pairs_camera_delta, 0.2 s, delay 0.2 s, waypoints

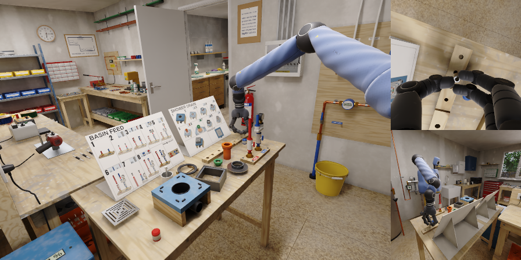R 300 22 1350, 13 93 35, 88 5 -47, 0, tips 0 -14 158, 15 14 161, -15 5 157. Base. Camera 560, -7 -93 -35

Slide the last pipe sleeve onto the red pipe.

position x=-6 y=-77 z=-50 rotation rx=-0.1 ry=-0.5 rz=-0.1 grip=-1 thumb thumb_x=+0 thumb_y=+5 thumb_z=-3 index index_x=+0 index_y=-8 index_z=-4 middle middle_x=+0 middle_y=+1 middle_z=+0
